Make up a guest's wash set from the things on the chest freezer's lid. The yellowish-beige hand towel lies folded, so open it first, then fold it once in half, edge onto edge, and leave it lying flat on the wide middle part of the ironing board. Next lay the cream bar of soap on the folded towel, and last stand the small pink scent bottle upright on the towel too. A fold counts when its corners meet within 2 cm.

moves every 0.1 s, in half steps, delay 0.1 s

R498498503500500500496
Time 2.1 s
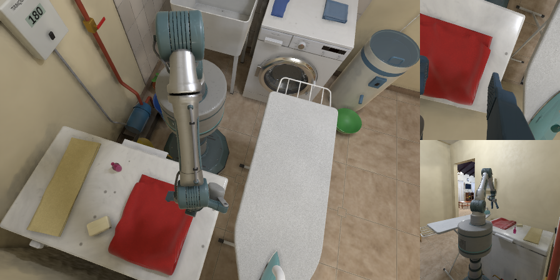C567 R493714276500600500595500469090e486598355

R473502519500490500500
R431510548500476500493
R398516571498466499500
R388518578498462499496
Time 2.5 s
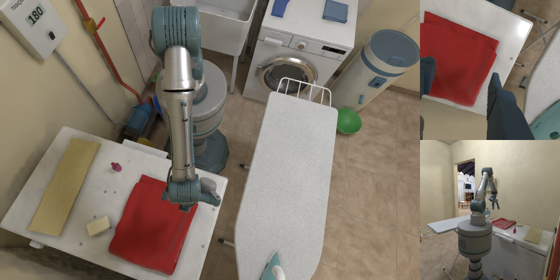C567 R485716281500600500598500480083e484597358

R391518578500462500500
R392518576502462501496
R390518575500462503500
R390518575500462503496
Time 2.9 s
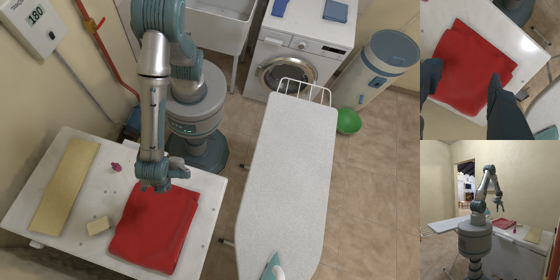C567 R462720296501600499600499506075e475593365

R391518578500462503500
R389520576502462501496
R390520575502462501500
R390520575500462503496
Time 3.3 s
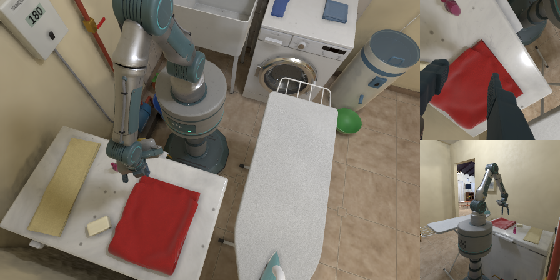C567 R440725310501600499595499532067e466592370

R392518576500462503500
R392518576500462503496
R390520575500462503500
R392520573500462503497
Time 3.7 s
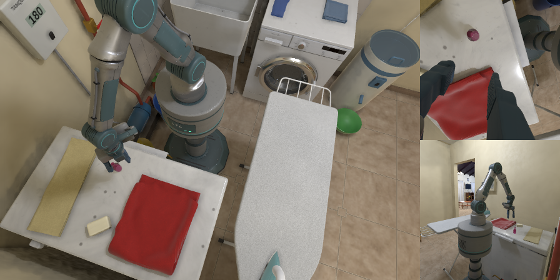C567 R421728323502600499585499553059e456592374

R390520575500460503500
R392520576502460504496
R390520575502462504500
R392520573500462503496
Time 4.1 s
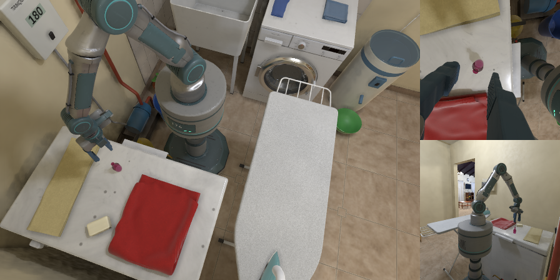C567 R396733339501600499565500576052e443596377

R393522572500462503500
R394528573500462503497
R400534569502464504500
R406542564502468504497
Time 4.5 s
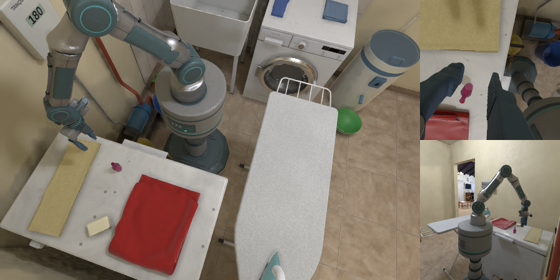C567 R374739353502600499543500590045e430601382

R412550559500470503500
R415554559500470503500
R435542546500476503500
R467520523
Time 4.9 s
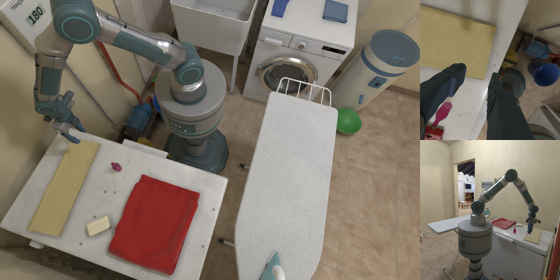C567 R358748363501600499525500597042e415611385

hold
hold
R502498501502500501500
R502498501
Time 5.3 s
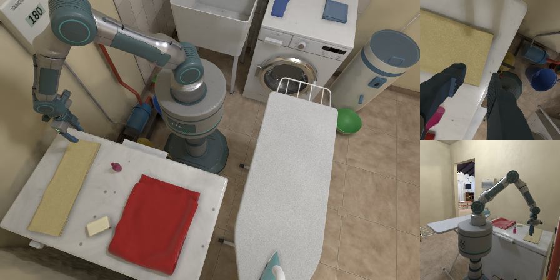C567 R354750365500600499520500598042e412614386

R502498501
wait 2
R504496501
R504494501
hold
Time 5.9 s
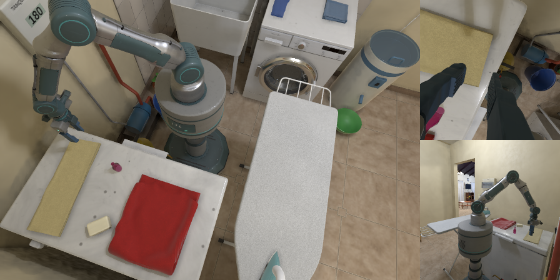C567 R353750366500600500520500598042e412614386

R503496502
hold
hold
R501534496
R500570490499498502500
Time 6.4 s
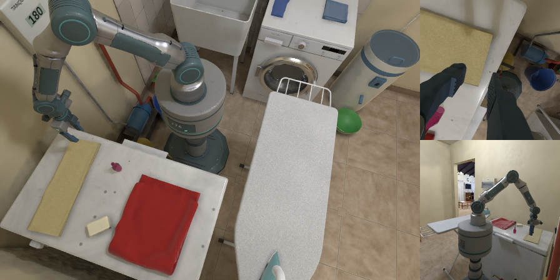C567 R354750366500600500520500598042e412614386

R500592487
R497584490
R499564494499500502500
R501542498
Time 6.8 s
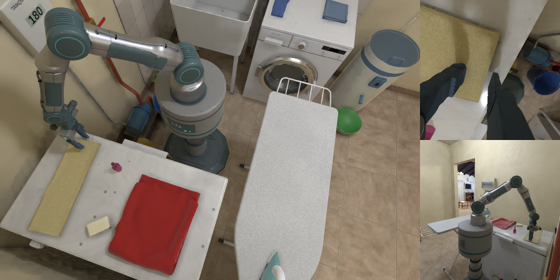C567 R353768363500600500519500598042e404624382

R503524500
R502518501
R503512502
R503510502
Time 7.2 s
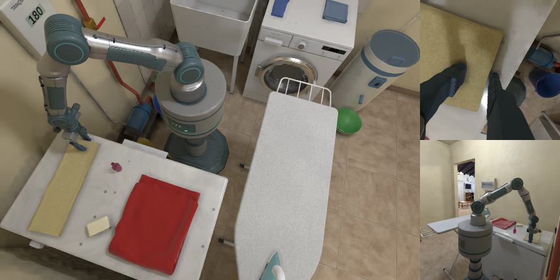C567 R353772363499600499519502598042e401628381

hold
hold
R500508493501500498489
R501508483501500498479
R498506476
